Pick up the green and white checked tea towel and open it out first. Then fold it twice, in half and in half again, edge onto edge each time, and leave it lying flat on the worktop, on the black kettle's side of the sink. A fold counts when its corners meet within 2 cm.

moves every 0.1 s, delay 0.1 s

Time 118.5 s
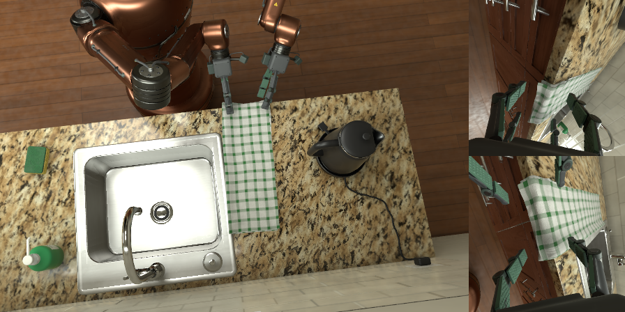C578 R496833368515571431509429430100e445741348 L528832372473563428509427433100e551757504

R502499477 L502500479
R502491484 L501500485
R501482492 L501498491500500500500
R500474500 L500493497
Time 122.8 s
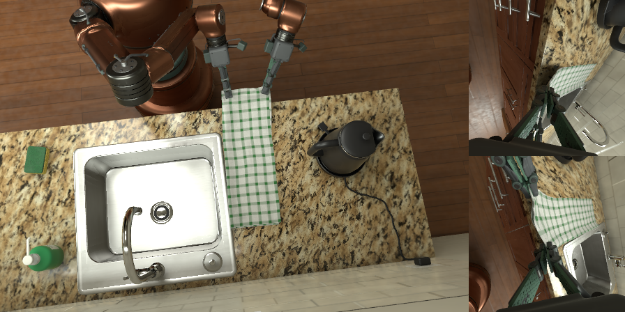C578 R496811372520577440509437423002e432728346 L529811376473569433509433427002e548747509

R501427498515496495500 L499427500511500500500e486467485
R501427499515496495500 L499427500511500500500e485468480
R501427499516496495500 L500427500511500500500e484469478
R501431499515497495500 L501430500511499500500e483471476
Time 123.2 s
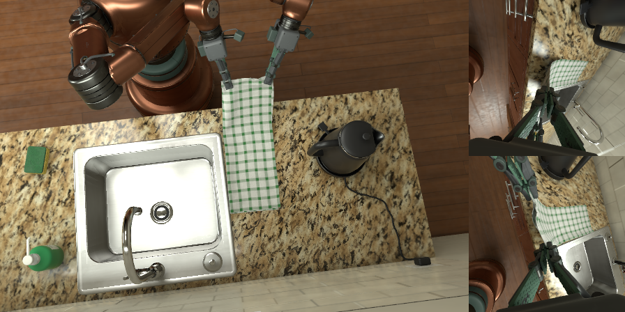C578 R496788372527585455510451413002e413721341 L529788376474577442510442419002e544737505

R500434498514497495500 L500434500510499500500e482472474
R500442498512497496500 L500442500509499500500e482475474
R500449499511497496500 L501449500508499500500e483479476
R500458500509498497500 L500458500506500500500e485482478
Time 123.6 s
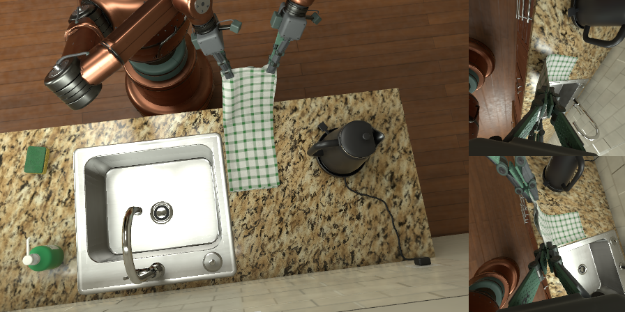C578 R496766371533590471511465407002e402718340 L530766376474583451511452413002e538728497

R501467500507498497500 L500467500505500500500
R501479500 L500479500
hold
R500496500
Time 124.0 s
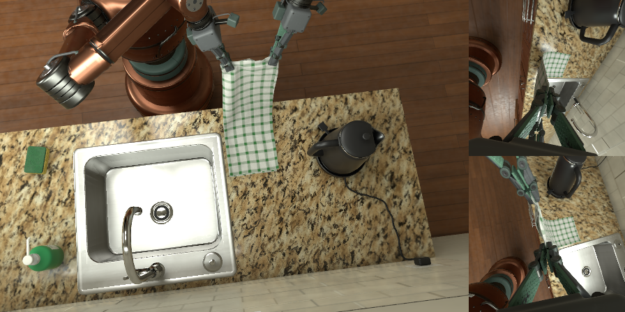C578 R496754371536591480513474404002e398717340 L530754376474586456511457410002e534723491

hold
hold
hold
hold
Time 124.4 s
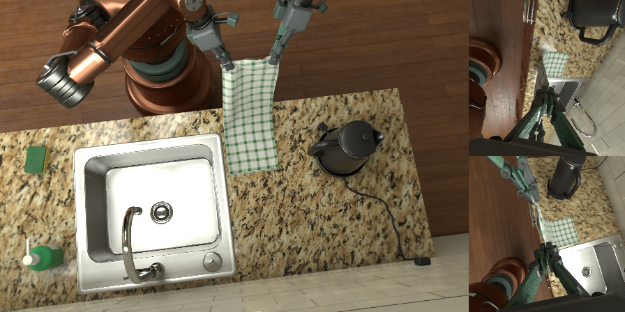C578 R497753371536591480513474404002e398717340 L530754376474586456511458410002e534722490

R499516493501500499500 L499515493501498497500
R498530485502500498500 L498529485501497495500
R497540475503500497500 L498539476501496493500
R498538469503499496500e477523482 L498538470500497493500
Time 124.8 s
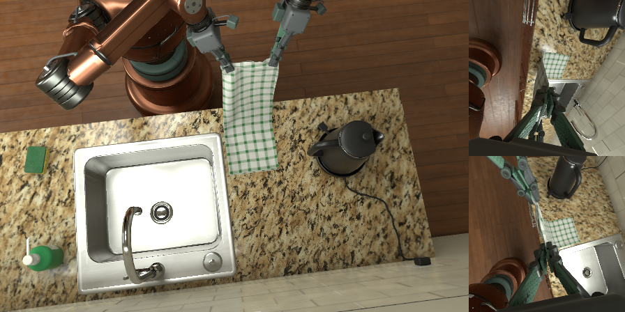C578 R496757370537591480513474404002e397718338 L530757375476587456512458410002e534723489

R499533465502499496500 L499533466500497494500
R500529462502499496500 L500530462500497494500
R501530456502499496500 L501529456500497493500e488505460
R502533449502499496500 L502532450501496492500e483506455
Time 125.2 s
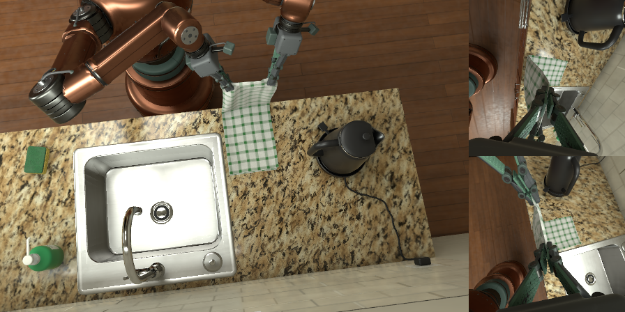C578 R496767361540590483513476404002e390726332 L530767366483588456512458410002e533725481

R502535446502499495500 L502534447500496491500
R502535447502499494500 L502535448500495490500
R502536451502499494500 L503536452500495490500
R503536456502499494500 L503536457500496491500
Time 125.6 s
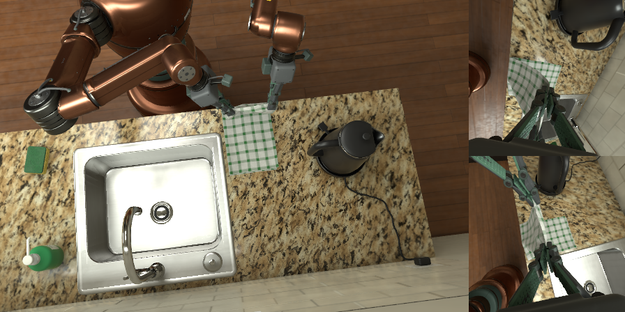C578 R497779342545588486513479403002e382735328 L531779348494590457512458410002e528728466

R503537461502499495500 L503536462500496491500
R503537465502499495500 L503537466500496492500e482516467
R502538467502499495500 L503538469500496492500e482517468
R502538469502499495500e489515496 L503538470500496492500e481518469
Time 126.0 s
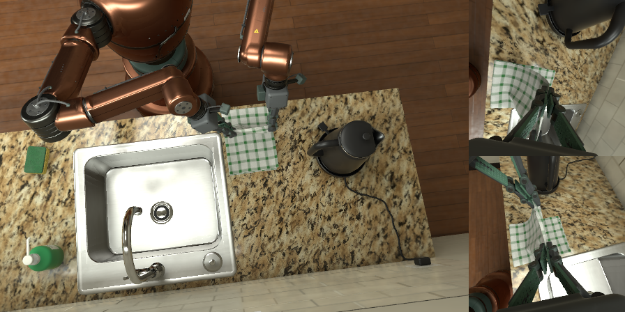C578 R499790330550586489513480403002e377743325 L532790336503591458512458410002e522734452

R502540471502499495500 L503540471500496492500e481521470
R502541473502500495500 L503541473500496492500
R501541476502500496500 L503542477500497492500
R501539479501500496500 L502540480500497493500
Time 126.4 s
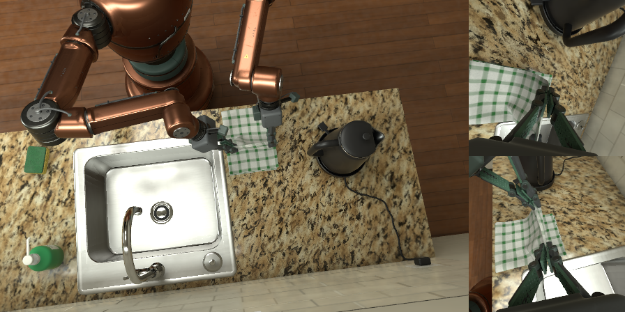C578 R500805319555583492513482402002e374748323 L533804325513590459512457410002e516741442

R501535483 L502535484
R500530488 L502530488499498497500
R500524492500500499500 L502524492
R500519496 L503520495
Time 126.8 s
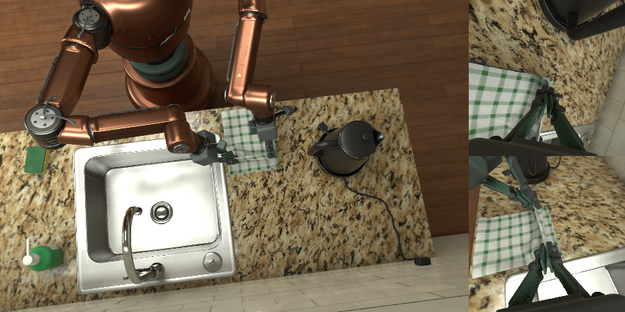C578 R500817312558581493513483402002e373753322 L533817319519589459512457411002e512749435

R500512498 L502513498
hold
hold
R499499501
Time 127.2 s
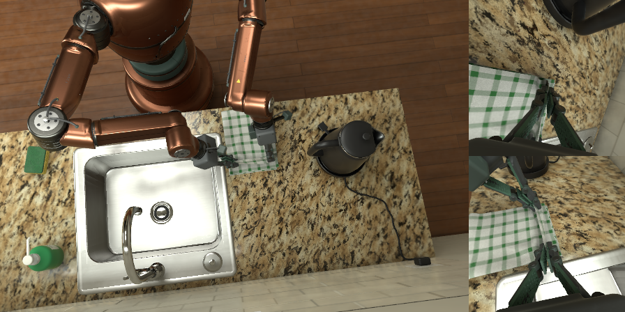C578 R501822311558581493513483402002e373755321 L533822317520589459512456411002e512752433

hold
hold
R499484506 L502485506501500500500e500488504
R499469511e498495502 L502470512e503478510
R498455518500500501500e498481506 L502456519501501502500e508470516
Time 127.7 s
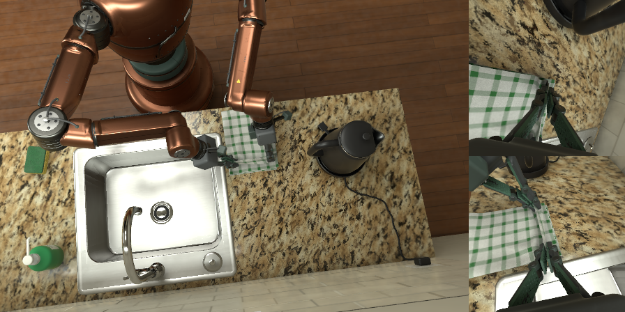C578 R501822311558581493513483402002e373755321 L533822317520589459512456411002e512752433

R498450523499500503500 L501451524501501504500e512469524
R497449528499500504500 L500451528501502505500e515469526
R497449532499501504500 L500450533501502506500e517468531
R496449537499501504500 L498449538501503507500e520469537
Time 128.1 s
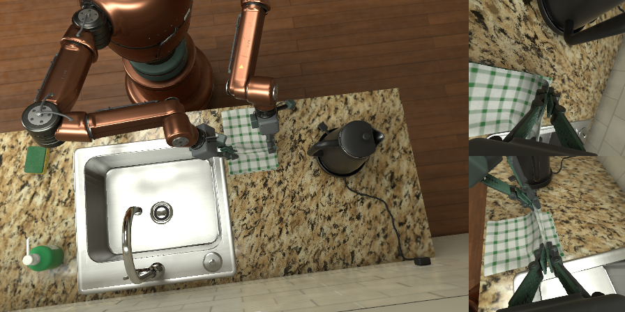C578 R500808317557582493513482402002e373749323 L533808323517590459512457411002e515742440

R495448542498501505500 L498448543501503508500e520468541
R495448546498501506500 L497448546501504509500
R494451549498501506500 L497451548501504509500
R494455548498501505500 L496456549501504508500
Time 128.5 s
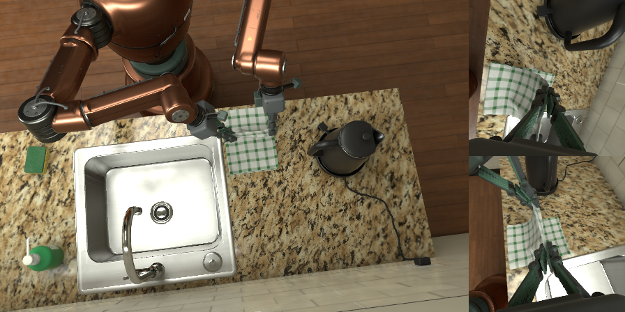C578 R499791329553584490513481403002e375742325 L532792335508591458512458410002e521732453

R494461547498500505500 L496461548501504507500
R494467546498500504500 L495467548502503507500
R495472544499501504500 L496471546502503506500
R495479539499501503500 L496478541502503506500e510489535
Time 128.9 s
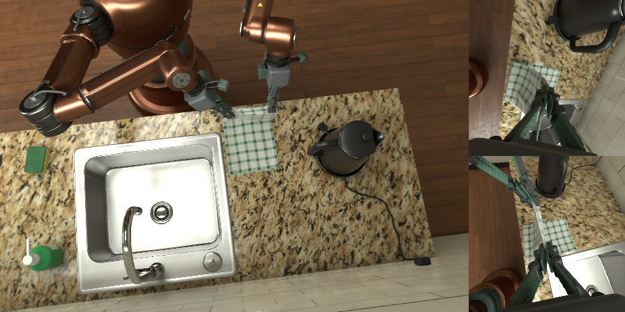C578 R497778344548587488513479403002e380735328 L530779350499591459512459410002e527726467

R496485531499501503500 L497484533502502505500
R498495515500500501500 L498494518503501503500
R500504498 L499503501503500500500
R502514479501499498500 L501513482503499497500
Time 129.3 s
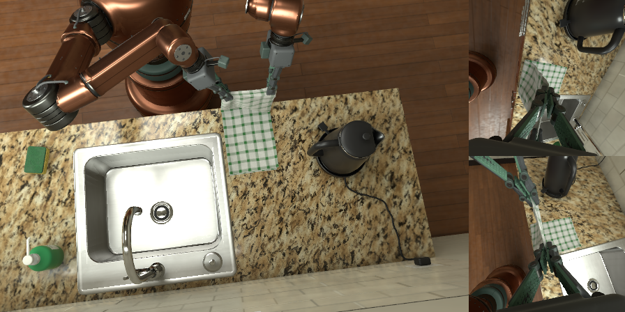C578 R495772355545588486513478403002e384731330 L529773361493591460513461409002e530723477

R503522464502499497500e485515493 L502521467502498495500
R504529456502499496500e482519492 L504527459501498494500
R504533452502499496500e482520492 L504533455501497493500
R504539452502499496500 L505538454500497492500
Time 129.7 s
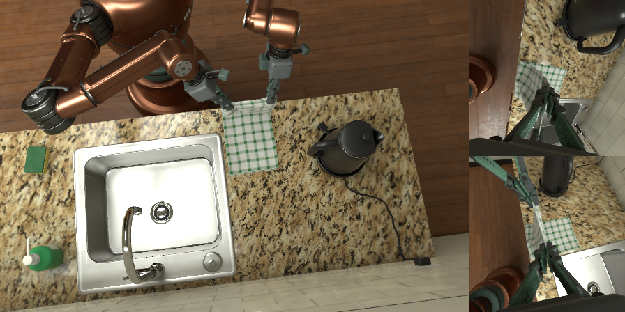C578 R497778347547587488513479403002e381735328 L530779353496593463512464408002e527726467

R504544451502499495500 L504543454500496491500
R504548453502499494500 L504548456500496490500
R503551455502499494500 L504549458500496490500e477526457
R503550460501500494500 L504549463500497491500e477526460
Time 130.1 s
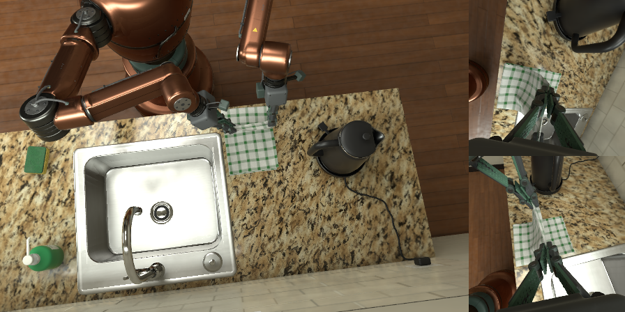C578 R498790333551586491514481403002e376742325 L532791340504593464513464408002e521733452

R502549464501500495500 L504547467500497492500
R501545470501500496500 L503544473500497493500
R501541476501499496500e496515496 L503541477500497493500
R500535481e498511497 L503535482
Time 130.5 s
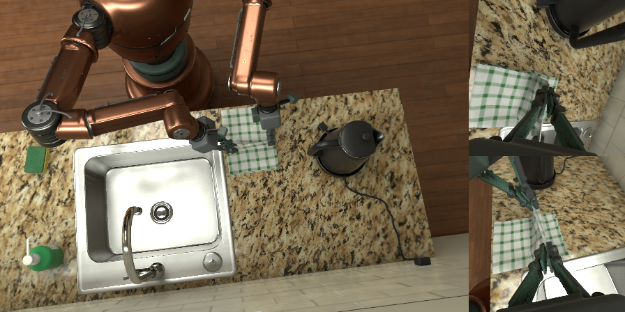C578 R500808319556583493513483402002e373750323 L533808327515593465512464408002e514742439

R500530485 L503529486
R500524489 L503524490
R500520491 L504520493
R500513495 L503514496
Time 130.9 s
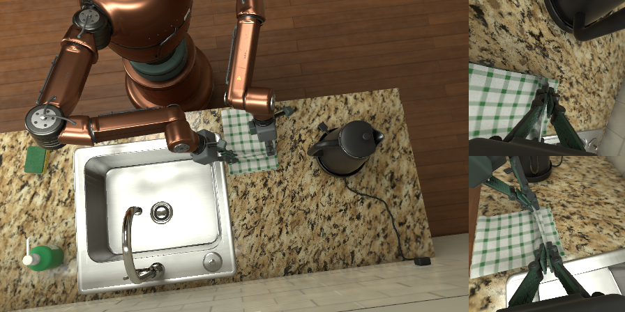C578 R500819314558581494513483402002e373753322 L533819321519592466512463408002e510750433

hold
hold
hold
hold
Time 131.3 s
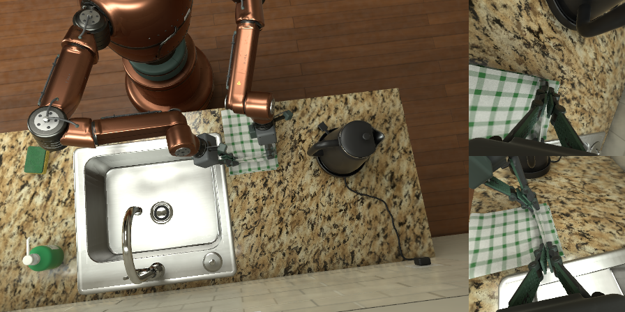C578 R501822312558581494513483402002e374755321 L533822320519592465512463408002e509753431

R499500500
R499497500 L502496502
R498483504 L502481505501500499500
R497466509500501500500 L502464509502500500500
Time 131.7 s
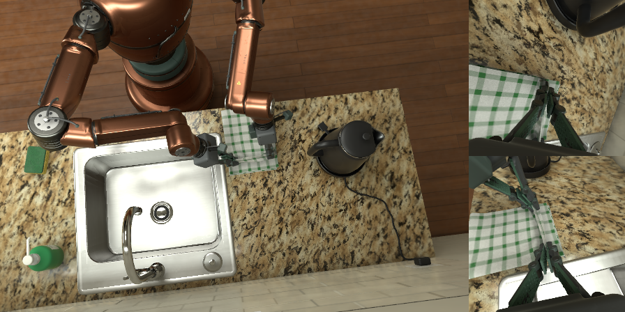C578 R501822312558581494513483402002e374755321 L533822320519592465512463408002e509753431

R496453516499501501500 L501451516502500501500e502471513
R496448522499501502500 L501446521501500503500e507467519
R496447527498501503500 L501447527500501505500e515464528
R496448532498500504500 L500448532500502506500e520466532
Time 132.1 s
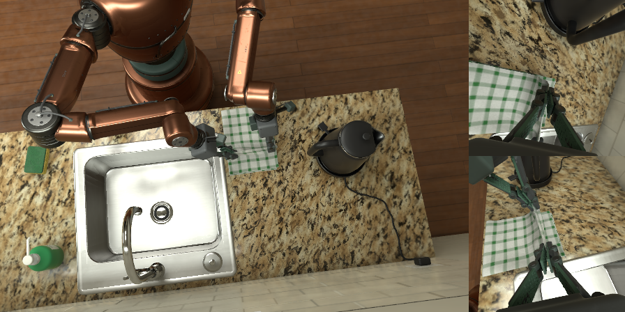C578 R500810316558581493512482402002e372751322 L533810323518592466512464407002e510746434

R496448537498501504500 L499447536499503507500e523465538
R495447541498501505500 L498446541500503508500e522467543
R495448545498501506500 L498446545499503509500e524469545
R495449546498501506500 L498449547500503510500e522473545
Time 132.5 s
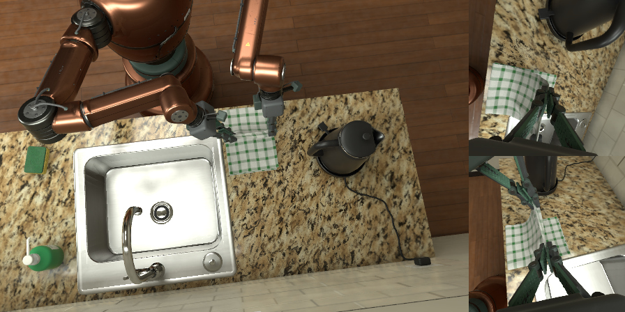C578 R498792329554584490512480403002e374745324 L532792335509593465512464408002e516735446

R495453547498501505500 L497452548500503509500e520475547
R494457548498501504500 L496456549500503508500e518477546
R494462547498500504500 L495460548500503507500
R494467546499500504500 L495465547500503506500
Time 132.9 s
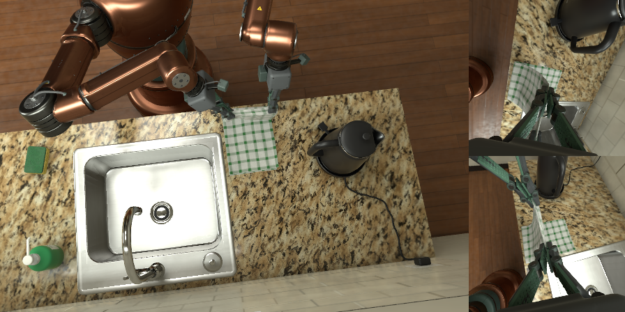C578 R497777344549586487512479403002e379737327 L531777349499593463513464408002e523726461

R495473544499500504500e516476512 L496471546500502506500
R496479541 L496477543500502505500
R496486535499501502500 L496484537500502505500
R496493527499501502500 L496491529500502504500
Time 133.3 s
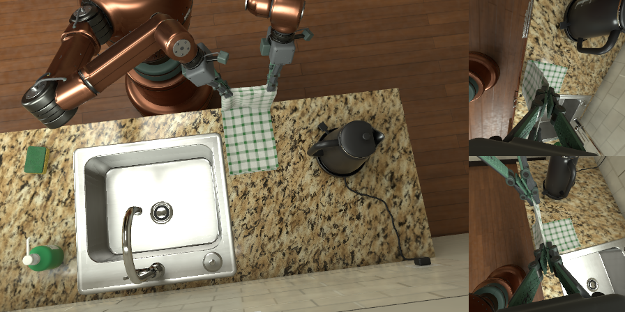C578 R495768358546588486513478403002e384729331 L529768363493593463513464408002e528722475

R498504512 L498502515
R500513497 L500512500
R502521481501499499500 L502522483501499499500e497505484
R503526469502499497500 L503527469501498496500
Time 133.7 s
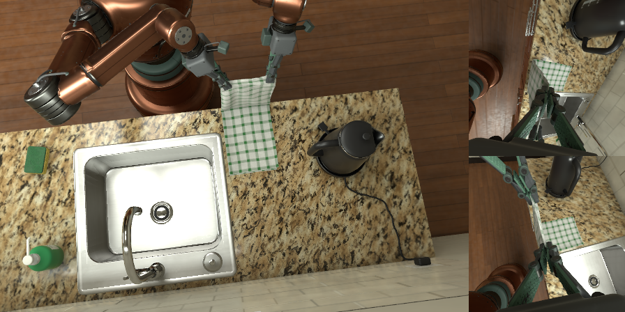C578 R495770362544588484512477403002e387727332 L529769368490592463512464408002e531722481

R503529461502499497500 L503530461501498494500
R503530458502499496500 L503531458501498493500
R504531458501499496500 L504532458500497493500
R504533458501499496500 L505535459500497493500
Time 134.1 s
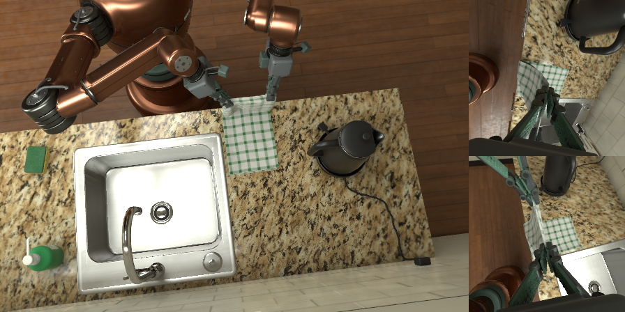C578 R496779349547587487513479403002e382733328 L530779355495593464512465407002e528725470

R504538456501499496500 L504538458500497492500
R503542455502499495500e482521493 L504542457500497491500e481519457
R503546454502499494500 L504546458500496490500
R503547455502500494500 L504547459500496490500
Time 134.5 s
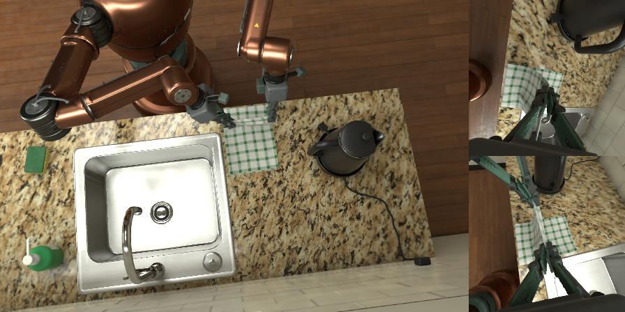C578 R498791335551585490513480403002e377741325 L531792342504594465512465407002e523731456

R502547460502500495500 L504547464500496490500
R502546464502500495500 L504546468500497491500
R502543470501499496500 L504542473500497492500
R501539475501499496500 L504538478500498493500e483524473
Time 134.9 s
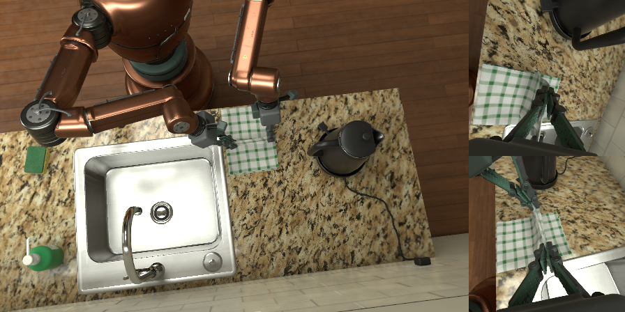C578 R499805324555583492513482402002e373748323 L532805331513593466513465407002e516740443

R501533481 L503533483500498495500e485520479
R500528485 L503528486
R500523488 L503523490
R500519491e502503499 L504519493
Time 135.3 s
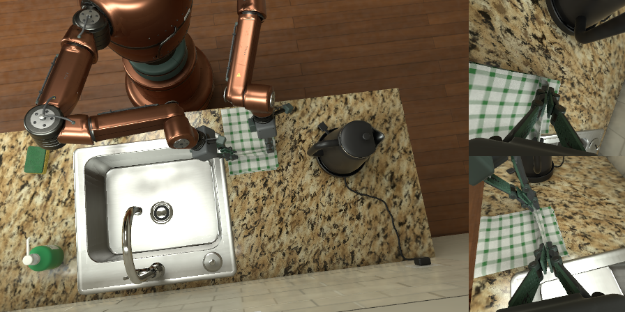C578 R500818316558581493513483402002e372753322 L533818323519592467512464407002e511747435

R499512494e501500500 L504512496
R499506498e499500500
hold
hold
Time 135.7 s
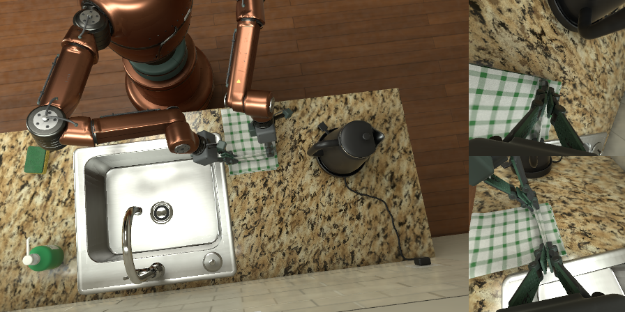C578 R500822314558581493513483402002e373754321 L533822321519592467512464407002e510751432

hold
hold
R499481504 L503482505502499500500
R499464509 L502465510
R498449515500501501500 L502450515502500502500
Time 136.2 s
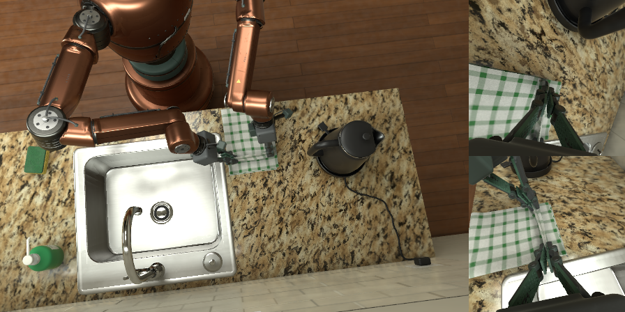C578 R500822314558581493513482402002e373754321 L533822321519592467512464407002e510751432

R497446521499501503500 L500447521501501503500e507468519
R497446526499501503500 L501447526501502505500
R497447530499501504500 L500448530500502506500
R496447535498501504500e507475508 L499447535500502507500
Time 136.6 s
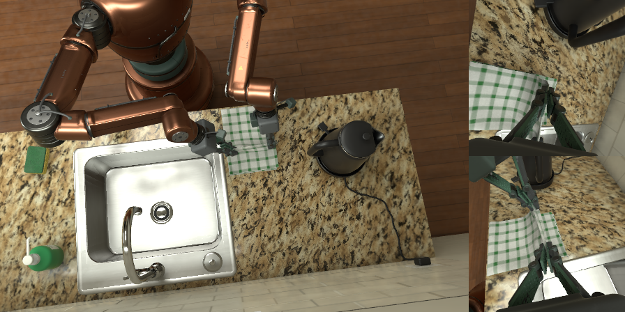C578 R500806319557582492513482402002e372749323 L533806327516593468513466407002e511742437

R496447540498501505500e511474508 L499448539500503508500
R496449544498501506500 L499448543500503510500
R496451547498501506500 L498450545500504510500
R495455548498501506500 L497453547499503509500e521475546
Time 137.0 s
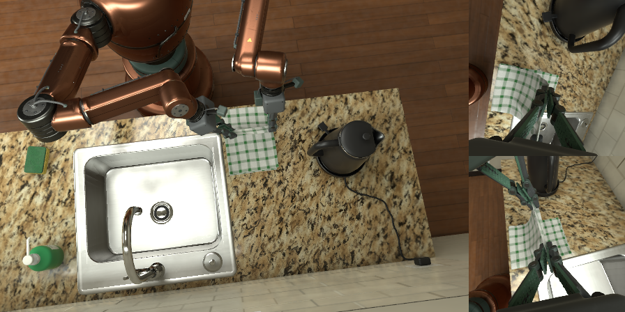C578 R499789331553584490512480403002e375742325 L532790338508594467513466407002e518732449

R495458548 L496457549500503508500e518476547
R495464548498501504500 L496462549500502507500e516478547
R495469547 L496466549500502506500
R495475546499500504500 L496473547500502506500
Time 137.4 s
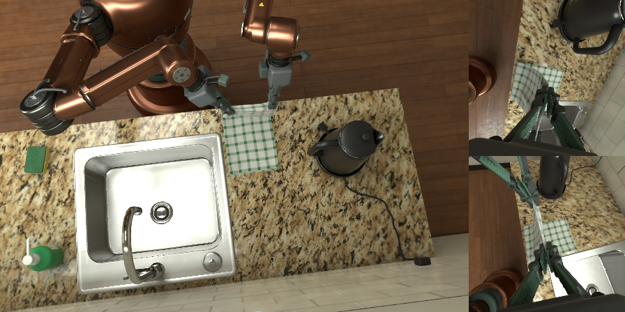C578 R497777345549586487512479403002e381734328 L531777350499594465513466407002e524725464

R496481544499500503500 L496479545500502505500
R496488538499500503500 L496486539500502505500
R497496530499501502500 L496494531500502504500
R499506514e506494504 L498505516
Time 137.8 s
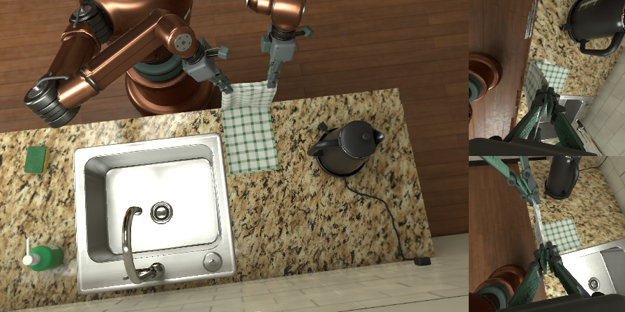C578 R495769361545588485512477403002e387728331 L529769366492593464513466407002e529721478

R501515499 L500514501
R503523482501499499500 L502523484501500499500e498506485
R503527470502499497500 L503529472501499496500
R503530462502499497500 L503530464501498494500
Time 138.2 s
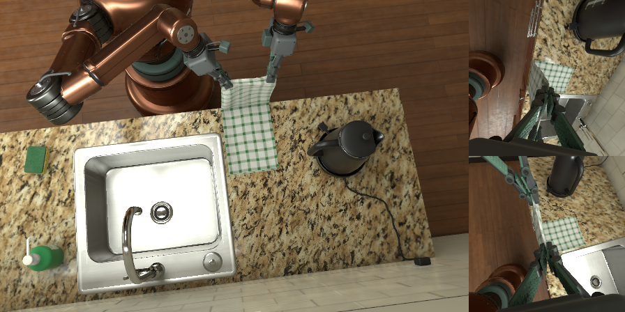C578 R496772363544588484512477403002e388727332 L529772369490593465513466407002e531723481

R503530459502499496500 L503531461501497493500
R504531459501499496500 L503531460501497493500
R504533460501499496500 L504534460500497493500
R503536459502499496500 L504537459500497492500
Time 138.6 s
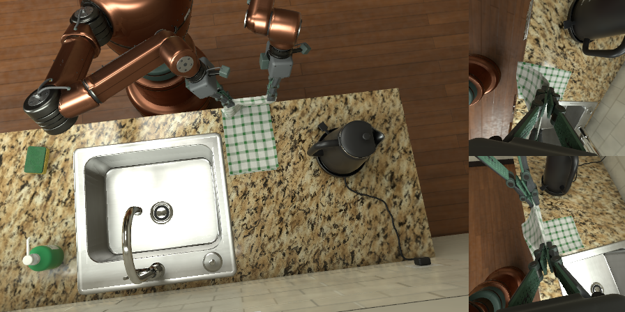C578 R497782351547587487513479403002e382735328 L531782357496594466513467406002e528726468

R503540457502499495500 L504540459500497491500e483518459
R503543456502499494500 L504543459500497490500e480519458
R503545457502499494500 L504544460500497490500e478521458
R503544461502500495500 L504545463500497491500
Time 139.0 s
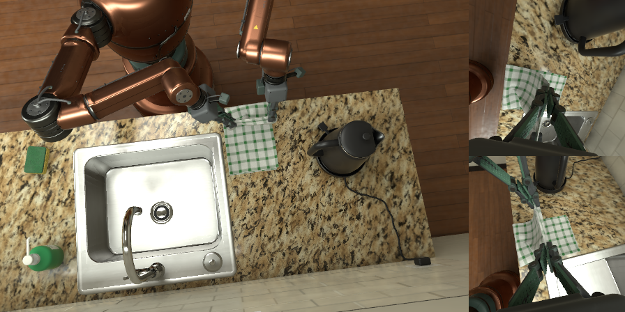C578 R499795337552585490513481403002e377743325 L532795343505594467513467406002e523732454

R502544464502500496500e491518495 L504543467500497492500
R502540469501500496500e493515496 L504540471500497492500
R501537474501500496500e494512497 L504536475500497493500
R501531479e497511497 L503532480
